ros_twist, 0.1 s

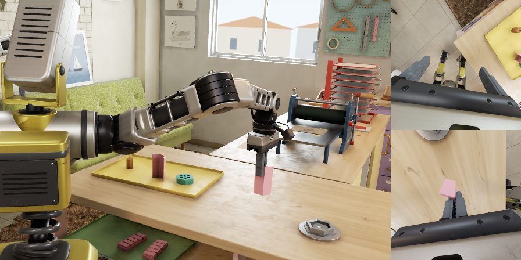R 81 -613 144, 1 0 -100, -70 72 0, 3. L 402 35 296, 0 0 -100, 0 -100 0, 110. Base. Camera -1055 -187 569, 95 -19 -25, -19 -98 4

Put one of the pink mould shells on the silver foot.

right_twist: {linear: {x: -0.135, y: -0.141, z: 0.001}, angular: {x: 0.04, y: 0.00, z: 0.16}}
right_gripper: {position: 0.004}
left_twist: {linear: {x: 0.000, y: 0.000, z: 0.000}, angular: {x: 0.00, y: 0.00, z: 0.00}}
left_gripper: {position: 0.110}
cmd_vel: {linear: {x: 0.000, y: 0.000}, angular: {z: 0.00}}
